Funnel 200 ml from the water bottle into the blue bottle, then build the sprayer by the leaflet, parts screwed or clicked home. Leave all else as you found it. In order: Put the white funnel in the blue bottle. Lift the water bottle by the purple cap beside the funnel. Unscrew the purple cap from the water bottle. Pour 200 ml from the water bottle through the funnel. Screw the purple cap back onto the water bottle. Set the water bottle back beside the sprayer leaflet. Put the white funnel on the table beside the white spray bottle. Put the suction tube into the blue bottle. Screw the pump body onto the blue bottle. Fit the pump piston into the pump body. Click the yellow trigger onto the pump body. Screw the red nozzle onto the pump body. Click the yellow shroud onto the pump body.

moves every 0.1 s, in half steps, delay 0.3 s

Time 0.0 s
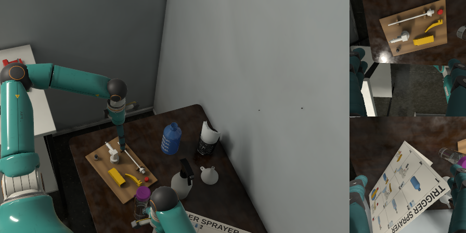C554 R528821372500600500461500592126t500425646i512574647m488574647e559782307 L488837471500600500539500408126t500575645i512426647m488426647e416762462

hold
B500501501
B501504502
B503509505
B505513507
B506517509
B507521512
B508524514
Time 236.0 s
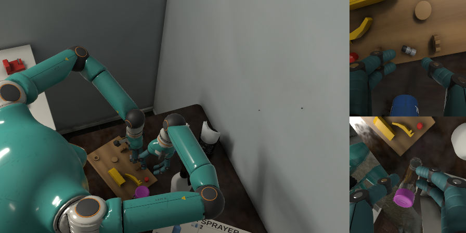C554 R522847440475595482597525496026t500478646i512521647m488521647e559780380 L505886477502600496458504591040t500530646i512473647m488473647e449801522

hold
hold
Lt500502501i500498501m500497501
Lt500513503i500487503m500486503
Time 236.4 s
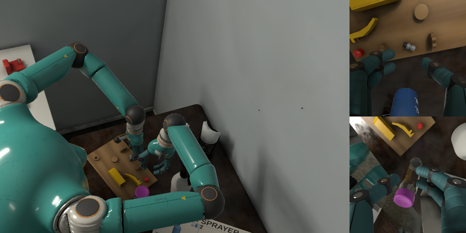C554 R522847440475595482597525496026t500478646i512521647m488521647e559780380 L506882477501600496458504591040t500529646i512472647m488473647e448800522

Lt500529504i500475503m500475503
Lt500535501i500462500m500463500
Lt500530497i500466497m500467497
Lt500518496
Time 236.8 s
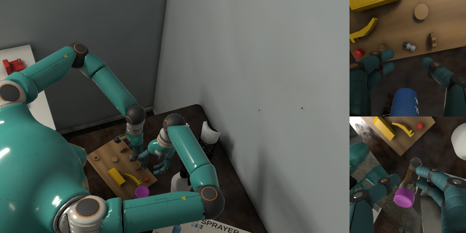C554 R522847440475595482597525496026t500478646i512521647m488521647e559780380 L506882477501600496458504591056t500537648i512465649m488464649e449800522

Lt500511496
hold
Lt500502499
L500502498500514500500t500494500i500505500m500504500
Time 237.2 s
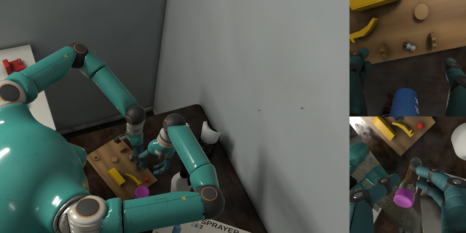C554 R522847440475595482597525496026t500478646i512521647m488521647e559780380 L506882477501600496458504591126t500572647i512428647m488428647e449800522

L499504496502542500500
L498506492502562500500t500488500i500511499m500511499
L498506492502568500500t500489500i500510499m500511499
L498506492502570500500t500491500i500510500m500510500e513488495
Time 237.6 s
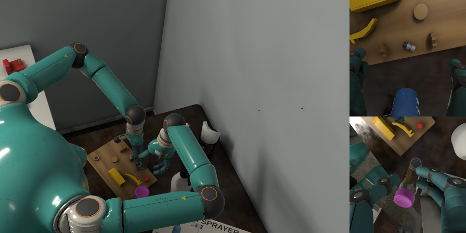C554 R522847440475595482597525496026t500478646i512521647m488521647e559780380 L505882477501600496466504594125t500572646i512430647m488429647e449800522

L500504492502570500500t500494500i500511500m500512500
L500504490504568499500t500495500i500512500m500512500
L498506492504568499500t500495500i500511500m500511500
L498510492502564500500t500493499i500511495m500512494
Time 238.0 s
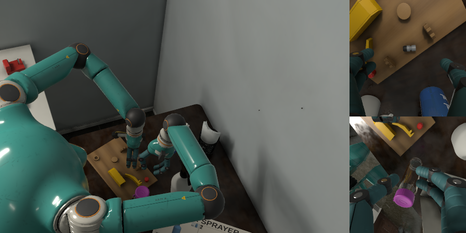C554 R522847440475595482597525496026t500478646i512521647m488521647e559780381 L505884475500600498518502598100t500559646i512442647m488442647e452798521

L499514494500554500500t500492500i500512491m500512490
L499518496500544500500t500492499i500513485m500513485
L500524498502534500500t500491495i500511488m500511489
L500526500500530500500t500491492i500510493m500510494
